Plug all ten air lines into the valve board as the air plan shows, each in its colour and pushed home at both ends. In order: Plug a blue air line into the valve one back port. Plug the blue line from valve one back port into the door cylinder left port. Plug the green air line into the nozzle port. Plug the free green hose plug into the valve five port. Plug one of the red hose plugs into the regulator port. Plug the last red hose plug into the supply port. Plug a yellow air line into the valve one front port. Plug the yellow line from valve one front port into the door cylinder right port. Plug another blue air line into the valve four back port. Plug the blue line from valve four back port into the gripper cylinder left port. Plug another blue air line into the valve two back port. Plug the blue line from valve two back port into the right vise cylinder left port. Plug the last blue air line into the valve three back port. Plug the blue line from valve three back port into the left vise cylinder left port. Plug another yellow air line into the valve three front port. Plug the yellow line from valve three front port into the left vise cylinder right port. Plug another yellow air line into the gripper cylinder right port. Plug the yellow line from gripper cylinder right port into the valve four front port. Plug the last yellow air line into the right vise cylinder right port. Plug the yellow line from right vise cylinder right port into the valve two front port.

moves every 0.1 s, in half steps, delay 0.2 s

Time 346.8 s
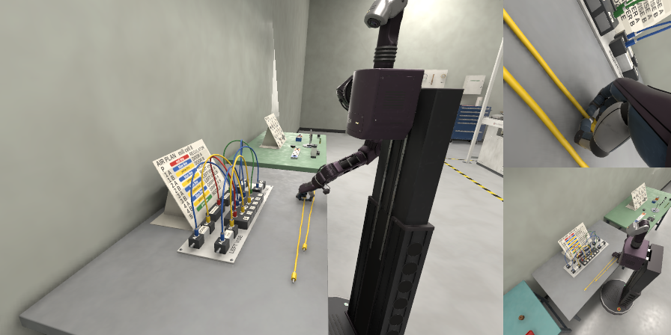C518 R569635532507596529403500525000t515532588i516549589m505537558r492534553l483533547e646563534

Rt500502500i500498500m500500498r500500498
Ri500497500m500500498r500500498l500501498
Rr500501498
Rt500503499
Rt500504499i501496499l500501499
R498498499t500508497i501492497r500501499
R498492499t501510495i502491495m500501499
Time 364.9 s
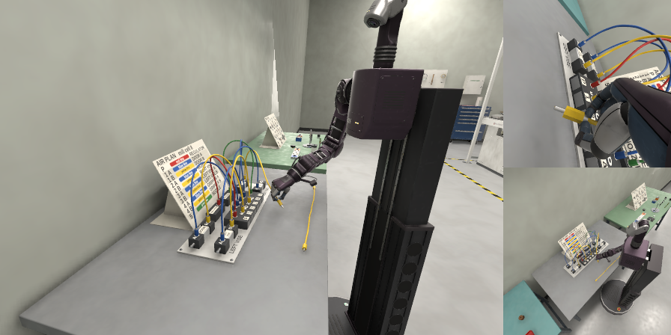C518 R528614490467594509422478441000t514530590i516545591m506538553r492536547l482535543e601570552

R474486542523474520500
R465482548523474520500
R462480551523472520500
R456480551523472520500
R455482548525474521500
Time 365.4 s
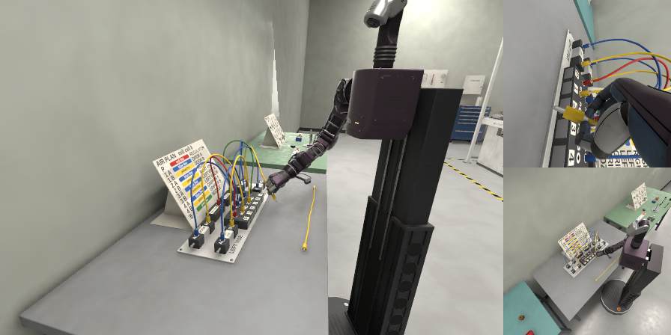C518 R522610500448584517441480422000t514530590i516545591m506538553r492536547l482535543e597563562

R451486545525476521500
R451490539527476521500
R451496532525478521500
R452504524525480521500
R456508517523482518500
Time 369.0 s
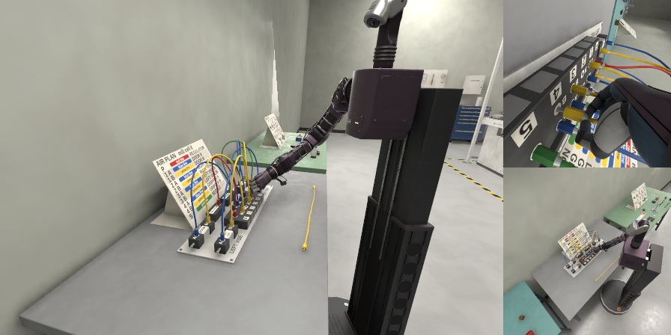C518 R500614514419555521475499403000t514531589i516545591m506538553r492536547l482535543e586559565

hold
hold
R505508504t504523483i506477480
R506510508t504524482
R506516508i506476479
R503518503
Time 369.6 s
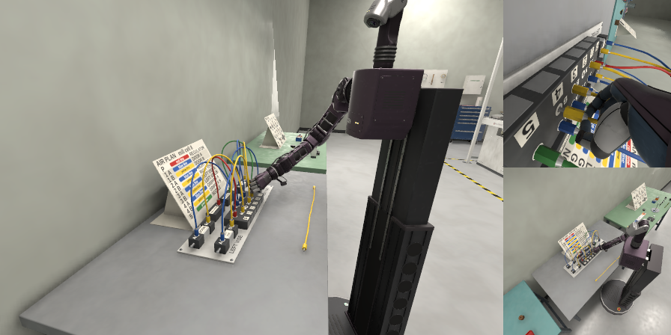C518 R501614514420556521474499403000t515531589i516545591m506538553r492536547l482535543e587559565

R504522501
R504524501
R505524504
hold
hold
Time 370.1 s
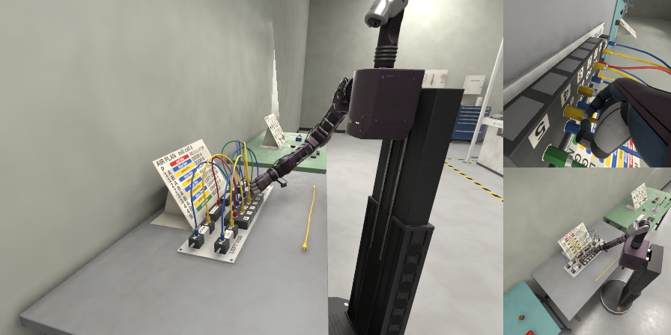C518 R501616514419555521475499403000t514532589i516545591m506538553r492536547l482535543e588560564

R504510501t504523483i506476480
R504506501t503517489i504482487m500500502r500499501l500499501
R504502501t501504498i501497496m500500505r500498505l500499502
R504498501t500493502i499508500m500498507r500499506l501498506
Rt500491503i499509501m500500504r500499507
R502496501t500490503i499508501m500500502r500499506l500499504
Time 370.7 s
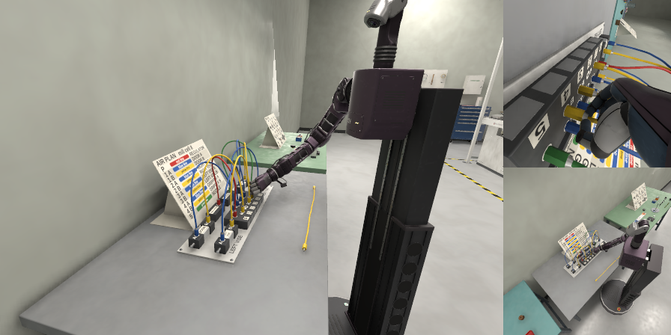C518 R501616514420556521474499403000t514532589i516546591m506537555r492535548l482535544e588560564

R506492496t500496500m500500504
R513484494i500501500r500500504l500500501
R521466492t500501499i500499500e501474528
R529446495r499501502e501460540
R530426499r500500499
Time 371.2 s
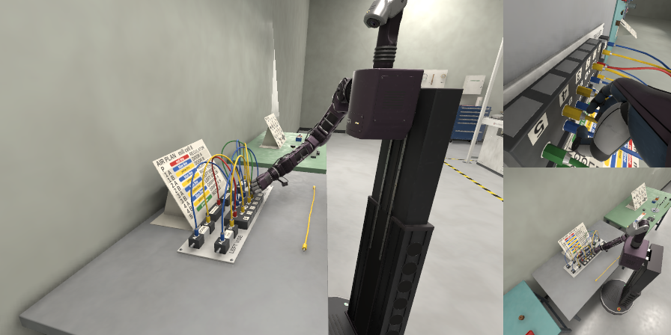C518 R502615515420556521474500403011t514523591i514556592m506536562r492533556l482533549e589559565

R527420501
R518432502r500500498
R511450499
R504474499
R501490498
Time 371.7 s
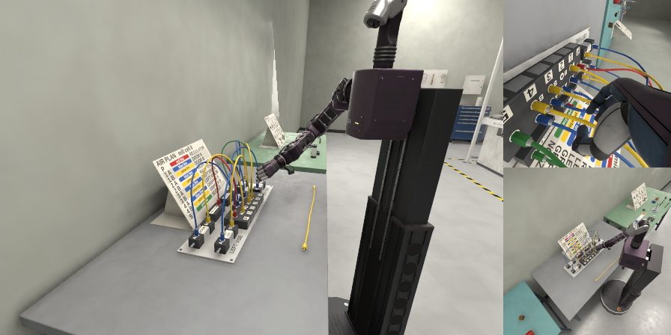C518 R509599515420556521474500403010t514524591i514555592m506536563r492534556l482533550e588548575

hold
hold
R501500498
R503500491499494502500
R509500480499484504500e497492503
R517502468498470506500e492486506
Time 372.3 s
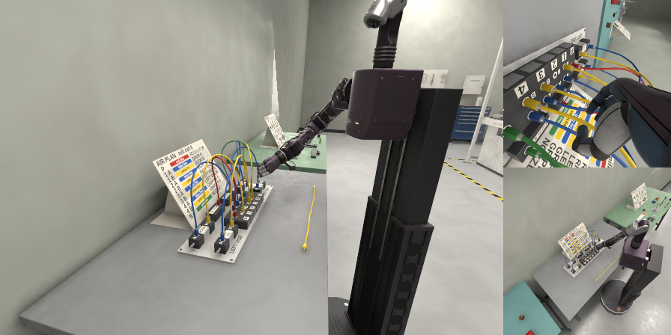C518 R509596515420556521475500403009t514524591i514555592m506536563r492534556l482533550e588546577

R531506458497456508500e491482510
R552516452499444504500e490480511
R576532454506432496500
R604550467511422485500e489472513
R632568491521414475500e491470514
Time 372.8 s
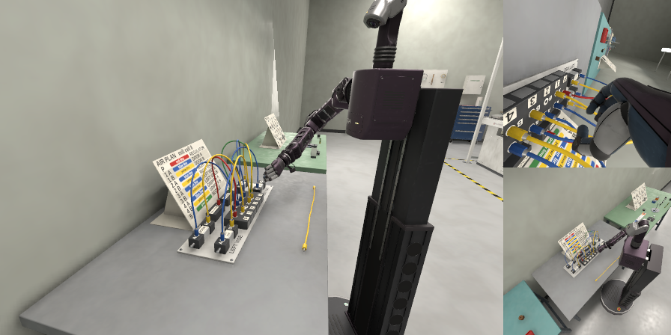C518 R517597505415552493507498400009t514524591i514555592m506536563r492534556l482533550e587543578

R656586530533412463500e493468515
R668592572545416452500e493466515
R670586617558422445500e496466513
R662574654567430444500e498466514
R639552674572440448500
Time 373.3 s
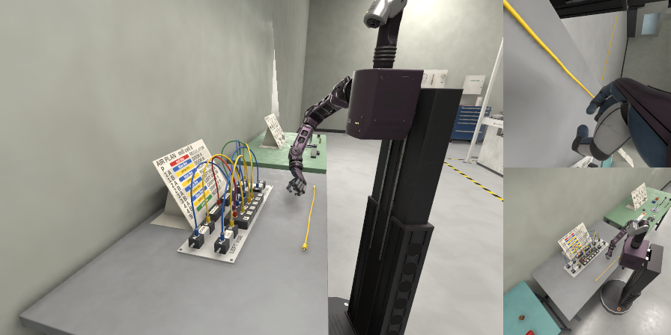C518 R553617510452578460571507430009t514524591i514555592m506536563r492534556l482533550e584536582

R614528679574450453500
R589506666570460460500
R564492643561470468500
R541486606547478478500
R522488566532486487500
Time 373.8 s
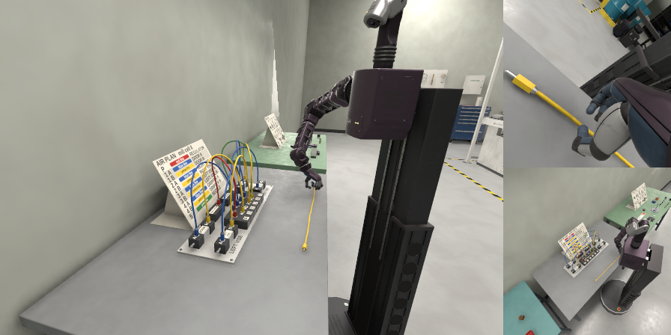C518 R584626552497600502596503471009t514524591i514555592m506536563r492534556l482533550e585529585

R510494528
hold
R501498498503500499500
hold
hold
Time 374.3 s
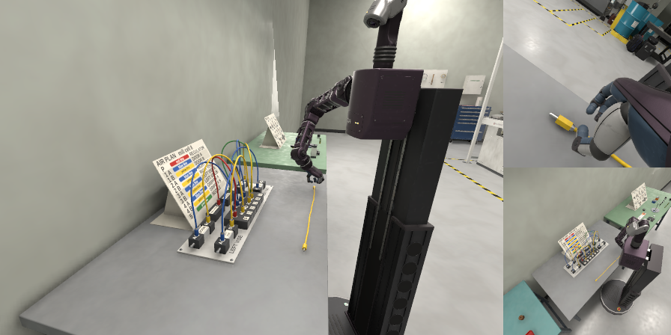C518 R588624565504598520598500479009t514524591i514555592m506536563r492534556l482533550e586527585

R501510498e491504497
R502522501
R501534503
R501540504
R501538503
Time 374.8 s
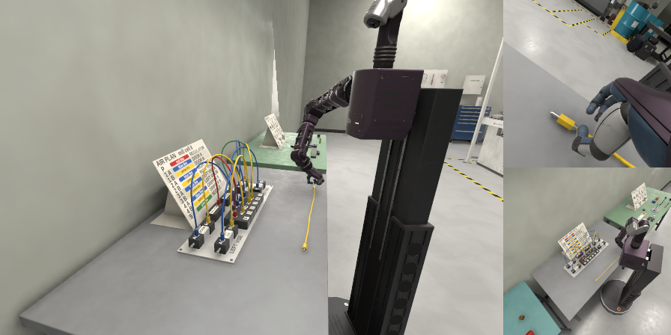C518 R588627565505598520598500479009t514524591i514555592m506536563r492534556l482533550e584528585

R502530501
R501518498500502500500
R499510497
R499504497
hold
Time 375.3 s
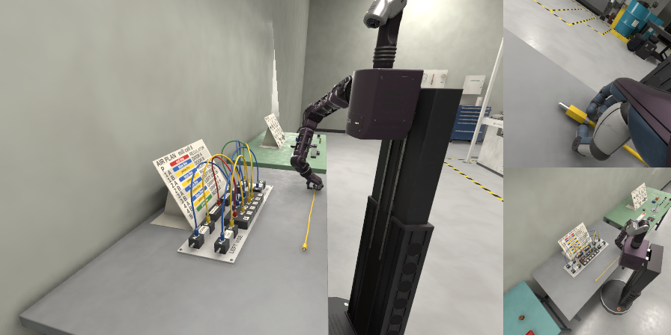C518 R589634566505598520598500478009t514524591i514555592m506536563r492534556l482533550e583534582

Rt500504500i501495500
hold
Rt500504500i501495500
Ri500495500
Ri500495500
Rt500502500i500495500
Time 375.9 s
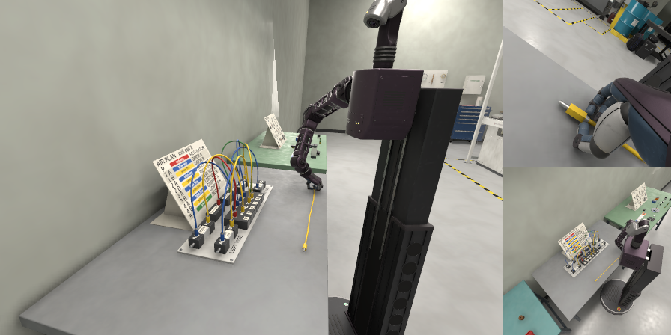C518 R588635566505598520598500478004t515527590i515551592m506536563r492534556l482533550e583534582

Rt500497500
Rt500502499i501497498m500500499r500500499
Rt501508496i502492495m500500497r500500497l500500498
Rt501510496i502492495
Rt500506498i500495497m500500497l501500498
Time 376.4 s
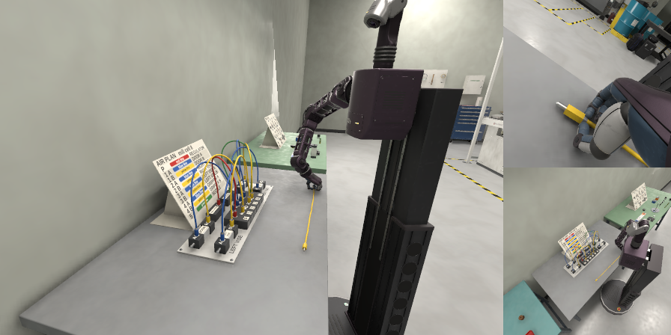C518 R588635566505598520598500478002t515527590i516546592m506536563r492534556l482533550e583534582

Rt500504499i499496498m500500497r500500498l501501498
Rr500500498
Rm500500497r500500498l500500498
Rt501505498i501495498r500500498l500500498
hold
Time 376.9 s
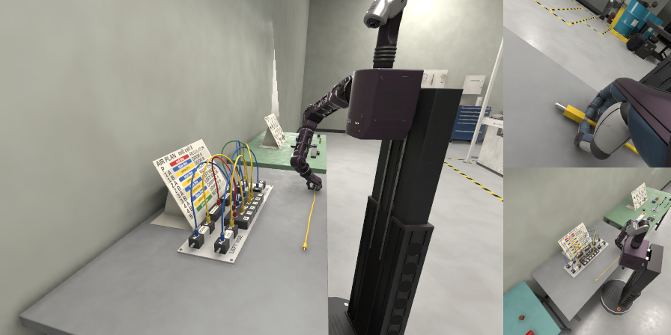C518 R588635566505598520598500478000t514529590i516545592m506536558r492534552l482534547e583534582

R501498498t501508497i501492496m500501498r500501498l500501498
R501494498t501512494i502489493
R498484499499500502500m500501498r500501498
R496468499499502502500t502512494
R494448498494506506500i502489493l500500499
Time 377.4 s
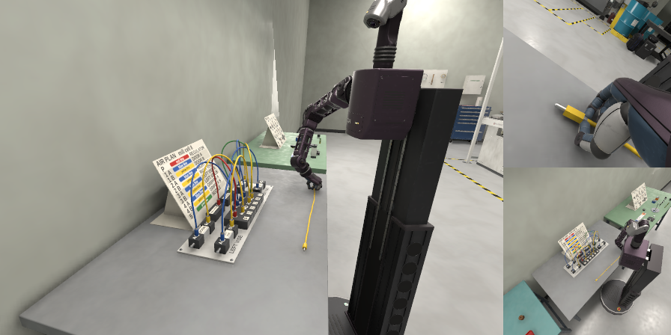C518 R589634566505598520598500478000t514529590i516545592m506537554r492534549l482535544e583534582

R490430499488512511500m500500499r500501499
R485416501482518515500t502513493i502488492
R481408500479522520500t502515491i503486490
R479406499478524522500t502517490i503484489
R477406501476526522500t503519488i504482487
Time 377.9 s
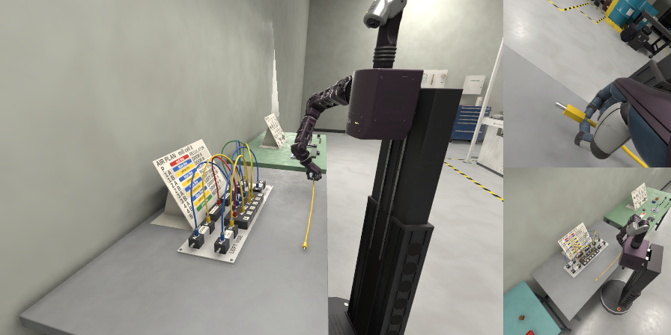C518 R586619566498599511595506469000t514530590i516545591m506538553r492536547l482535543e588521587

R470414501476526522500t504521486i505481485
R460428500475526523500t504523484i505479482
R444448498475526523500
R426472501475524523500t504523484
R413490501475524523500
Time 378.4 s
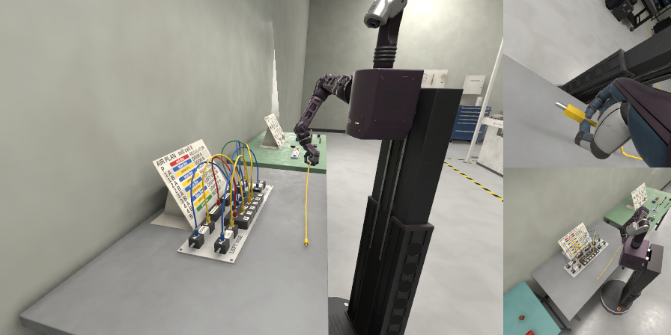C518 R578598566479598494584515448000t515530590i516544591m506538553r492536547l482535543e598498590

R406498498477524524500
R404500498477526524500
R406502498478526522500
R406502497476526522500
R406502497475524523500
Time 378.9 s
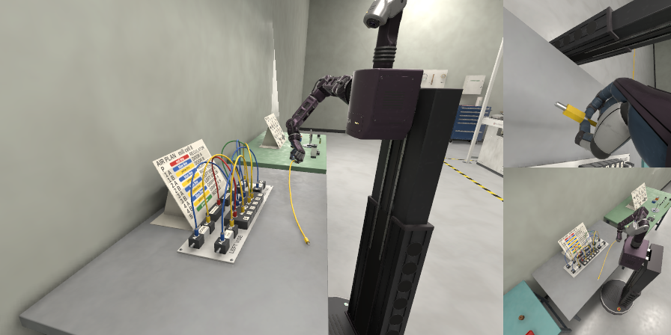C518 R556596566459589482568517428000t515530590i516544591m506538553r492536547l482535543e598499590

R406502497477524524500
R406502498477526524500
R408506497477526524500
R413514497477526524500
R421530497478524522500
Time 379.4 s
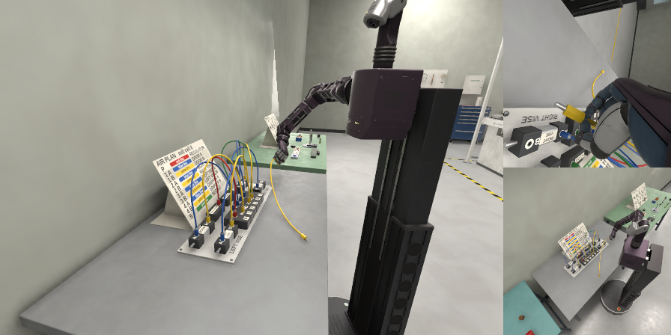C518 R532596565439575476548512413000t515530590i516544591m506538553r492536547l482535543e591509590

R434548497478524522500t504523484
R449554496481522519500
R466546495487516515500e470558475
R482530496492510510500
R492514497t504522485i505480484
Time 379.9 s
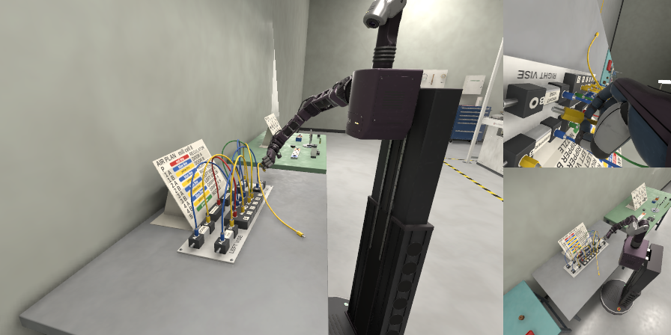C518 R514605565422559477529502404000t514530590i516544591m506538553r492536547l482535543e582524585

Rt503518489i504484488m500501499r499501499l500501499
Rt502513493i503487492
Rt501512494i502489494
Rt502512494
Rl500500501
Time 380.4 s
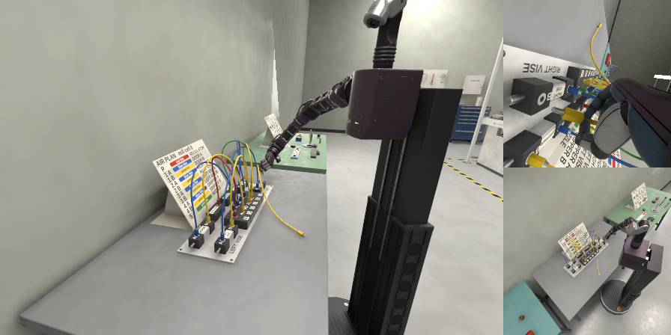C518 R513607565420555478526500403000t514530590i516544591m506538552r491536547l481536542e579529583

R499502496
R497506489499500504500
R496514480498502506500
R495522475497502509500
R495524475497500509500
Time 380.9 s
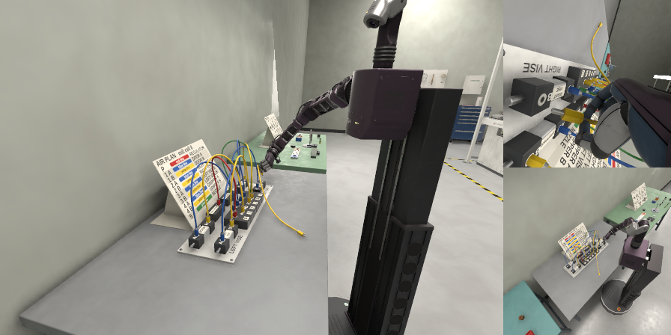C518 R512608564419554478526500403000t514530590i516544592m506539552r491536547l481536543e579530583

R497520482
R499512491
hold
hold
hold
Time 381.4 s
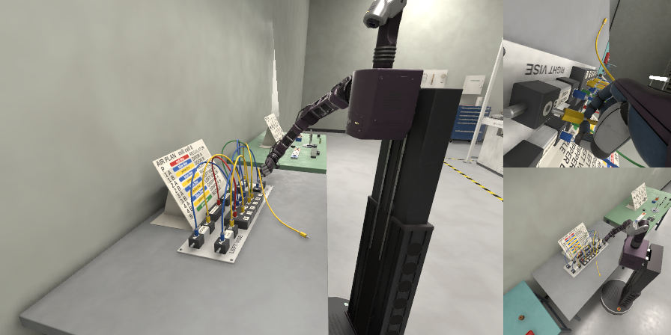C518 R511613560416550477526500403000t514530590i516544592m506539552r491536547l481536543e578535580

hold
R499502496
R499506496
R499508496
R501510498
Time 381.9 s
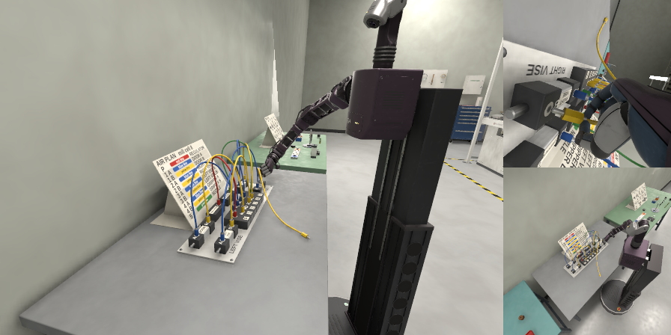C518 R511613560416550478526500403000t514530590i516544592m506539552r491536547l481536543e578535580

hold
R502504501
R503500503t502513493i502487491m500499501
R506498506t502516491i503485489
R508496509t503518489i504483487
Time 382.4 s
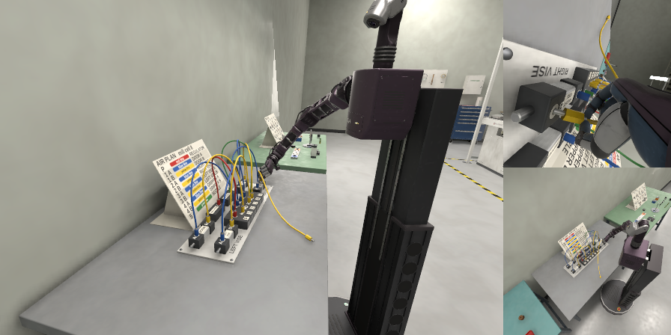C518 R511615560416550477526500403000t514530590i516544592m506539552r491536547l481536543e577537579

R509496511503502499500t503520487i504481485
R509496511503500497500t504522485i505480483
R509498511501500496500t504523483i505478481
R509500511502500494500
R510500514502500494500
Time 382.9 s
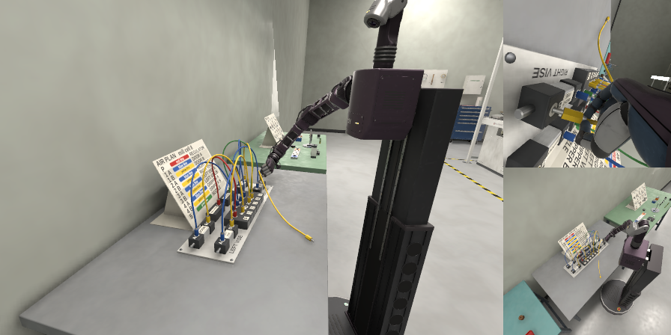C518 R513613562417551478526500403000t514531590i516545592m506538553r491536547l481536543e578536580

R510502514503500492500t504523483
R508502513503500492500
R506506508i506478481
R505508504
hold
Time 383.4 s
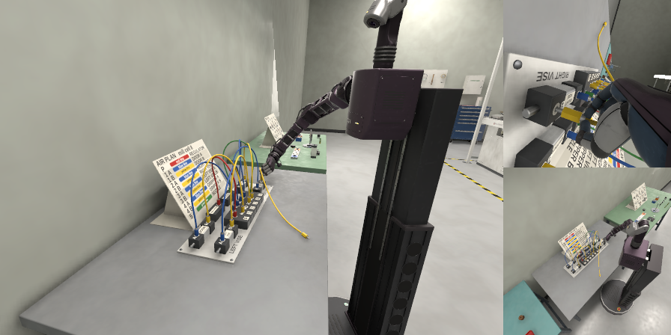C518 R514613565419555479526500403000t514531591i516545592m506538553r491536547l481536543e578534581

hold
hold
hold
hold
hold
R503504503t505525480i506476478
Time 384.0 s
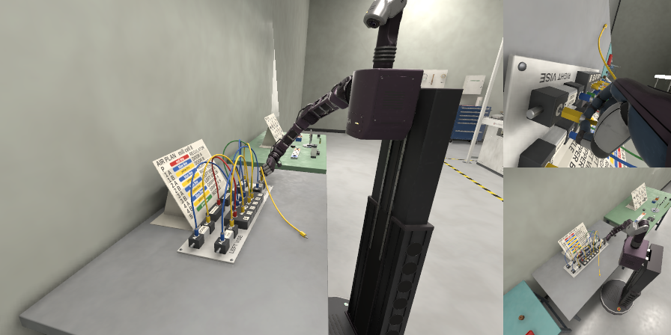C518 R515614565420556479526500403000t514531591i516545592m506538553r491536547l481536543e578535580

R503508505
R503512503t505526479i506476477
R504514501
R502518501
R502522501t505525480
hold
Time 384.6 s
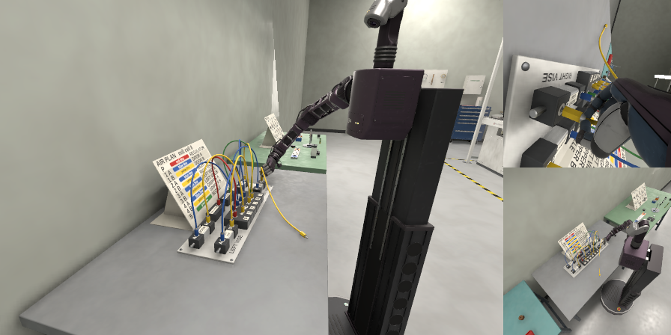C518 R515615566419555479526500403000t514532590i516545592m506538553r491536547l481536543e578536580

hold
hold
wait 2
R504506501i506475479
R504502501t504520486i505479484m500500501r500500501
R504498501t502507496i502493494m500500505r501498505l501498503
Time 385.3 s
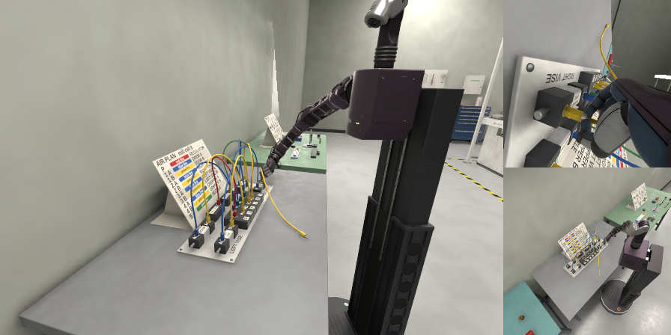C518 R514616566419555479526500403000t514532590i516546592m506538553r491536547l481536543e577537579

R504496501t500494500i499506499m499499507l501498504
Rt500491501i498509500m499501506r500498506l501498506
R504496499t500490501i498509500m500500505r500499505
R509490499t500495501i499506500m500500502r500499505l500499503
R515480499500502500500t500499500i500501500r500500503
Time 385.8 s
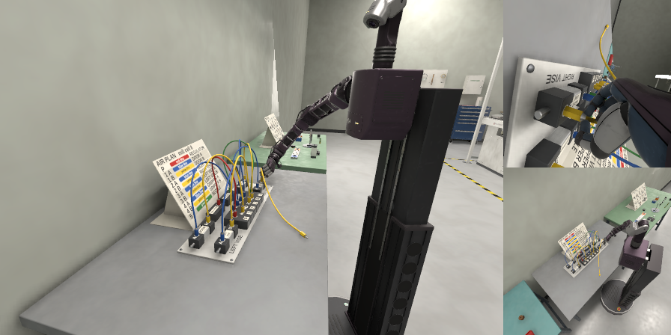C518 R515616566420556479526500403003t514528590i515551591m505537559r492534552l482533547e578536580

R523464495497504495500m500499501r500500501
R527448488494508487500
R525436477490514480500m500500501r500500499
R518432464487518475500
R511436453487520470500
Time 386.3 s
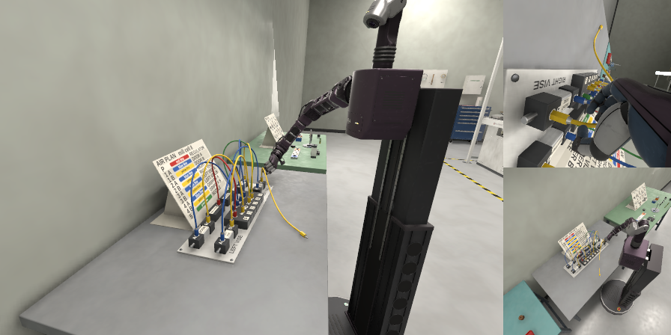C518 R519610566421559480523498403010t514523591i515556592m505536562r492533556l482532550e582528584

R507444446485522470500
R502456435485522468500
R499468426485524468500
R496484417487524470500
R493498405487524470500
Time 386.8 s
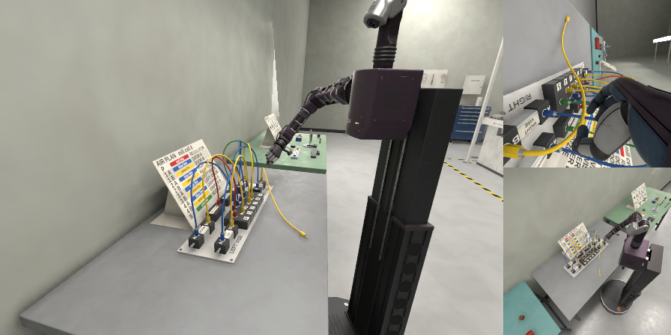C518 R522596555435574486503484401010t514524591i515555592m505537562r492533556l482532550e589513589

R492512396489522469500
R492522390489524469500
R498528390489524471500
R505532390489526471500
R516534394489526469500
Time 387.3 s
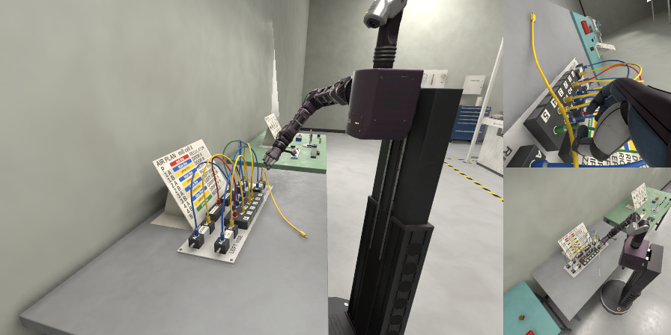C518 R522597532454588489478477405010t514524591i515555592m505537562r492533556l482532550e585517587

R524536394489526469500
R532538397489526471500e489582463
R538538399490526472500e499588458
R545538401490526472500
R549538402490526472500
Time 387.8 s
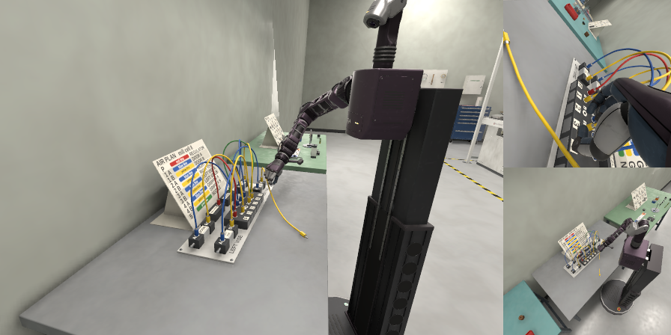C518 R526606507475596488452477416010t514524591i515555592m505537562r492533556l482532550e577534580

R550538407490526472500
R550538407489528471500
R546538410490528472500
R546536412490528472500
R545534416492526472500
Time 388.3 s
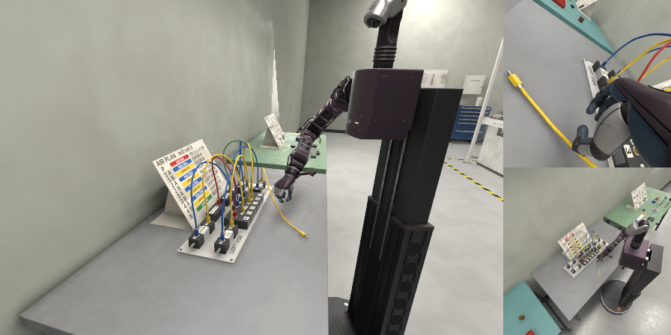C518 R538615483496598483429485431010t514524591i515555592m505537562r492533556l482532550e579555567

R543532421492526474500e523554432
R533524439494520481500
R523516457496514486500
R510508476498508493500
hold
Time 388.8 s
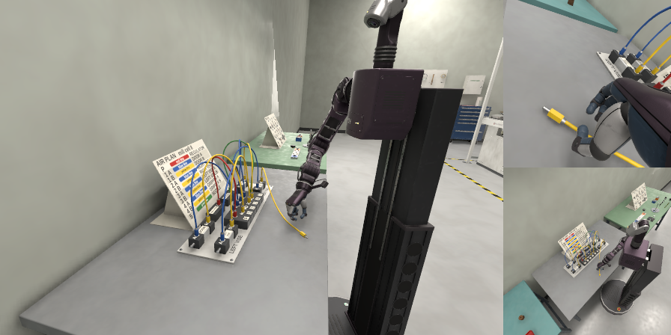C518 R549623464513596475414498449010t514524591i515555592m505537562r492533556l482532550e585570550

hold
hold
R499510496
R501522492500502500500
R500536487500504500500
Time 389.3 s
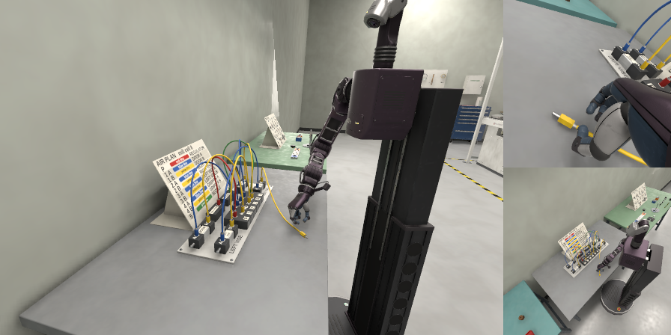C518 R551624461515595474412501452010t514524591i515555592m505537562r492533556l482532550e586571547

R498542487499504502500
R497538489
R500532494500502500500
R499520497
R500512500
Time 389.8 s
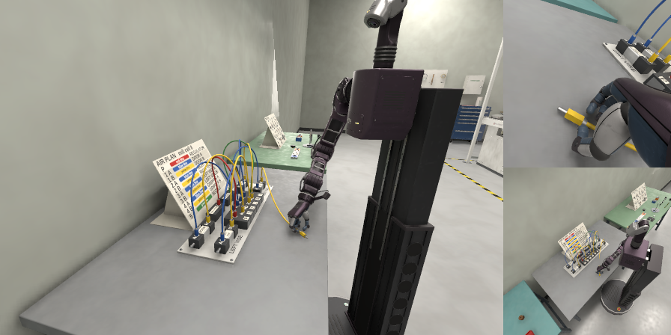C518 R550633459514595473411500453010t514524591i515555592m505537562r492533556l482532550e588574543

hold
R501502498
Rt500504500i500495500
hold
Ri501495500
Rt500502500i501495500
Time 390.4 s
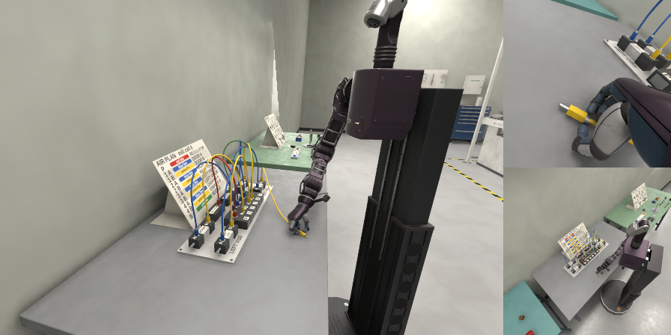C518 R550634459514595473411500454009t515524590i515554592m505537562r492533556l482532550e589574542

Rt500502500i501495500
Ri500495500
Rt500497500i500495500
Rt500501499i500498499
Rt500506497i501496496m500500498r500500498l501501498
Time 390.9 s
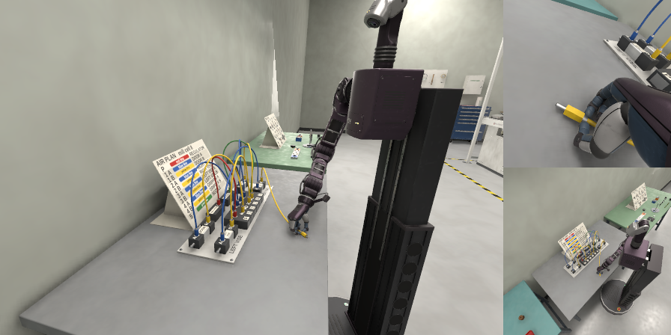C518 R550634459514595473411500454001t515528590i516547592m505537562r492533556l482532550e589574542

Rt501511495i502493495m500500497
Rt501509497r500500497
Rt500504499i500495498m500500497l500500498
Ri498496498r500500498
Rm500500497r500500498l500500498
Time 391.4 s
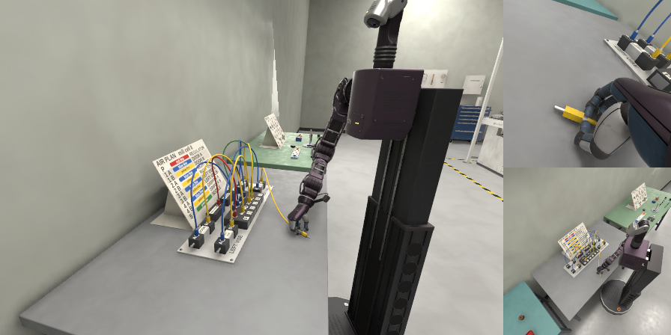C518 R550635459514595473411500454000t515529589i518546591m505537560r492533554l482533548e589574542

Ri501495498r500500498l500500498
Rm500500497r500500498
hold
Rm500500498r500501498l500501499
R499502497
hold
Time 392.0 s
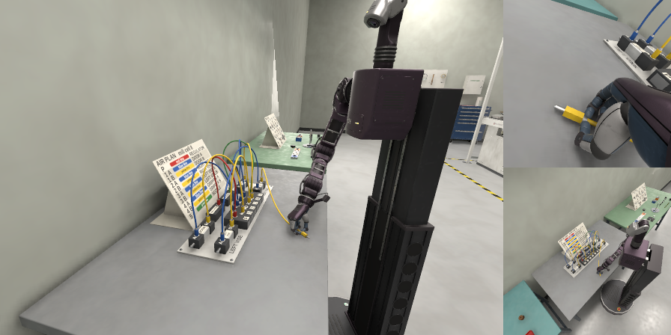C518 R550635459514595473411500454000t514529590i516546591m505537555r492534550l482534545e589574542

hold
R501498498t501507497i501493496m500501500r500501499
R499492497t502512494i502489493
R497480501501498503500t502515492i503486491
R492466504504496506500t501511495i502490494m500500499r499501499l500501499
R486458510510492514500i502490494
R476456515517488520500t502511495
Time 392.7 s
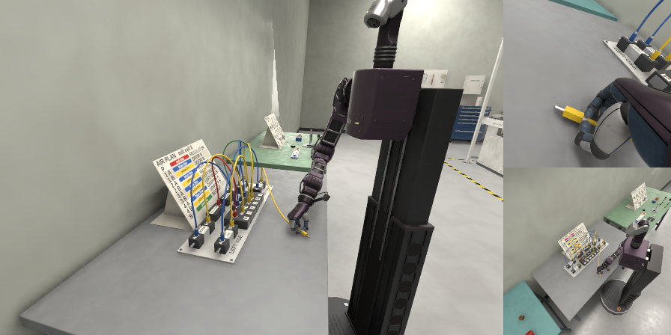C518 R550633459514595473411500454000t514530590i516545591m505538554r492535548l482534544e589574543

R470458522521486526500i502489494
R466460527522484528500
R464462526524482531500
R463464528525480532500e468480519
R464466526526482530500
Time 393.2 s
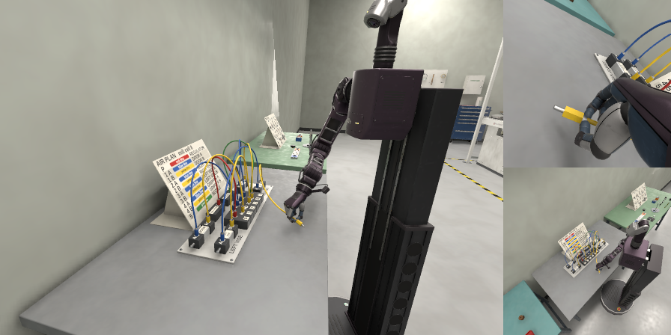C518 R544623464499599486417492445000t514529590i516545592m505537553r491536547l482535543e585572547

R464470526524482529500
R462472525524482529500
R460476525524480529500
R458482524524480531500
R459486522522478530500
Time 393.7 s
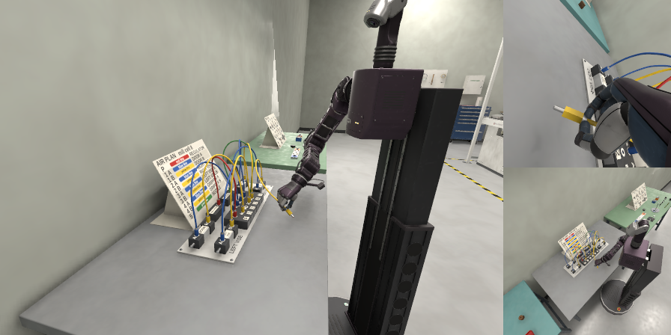C518 R534615472475597505430485430000t514529590i516545592m505537553r491536547l482535543e579567551

R463482524522478528500
R465478524524480529500
R458476526524480529500
R448478529525480527500
R432486534525480527500
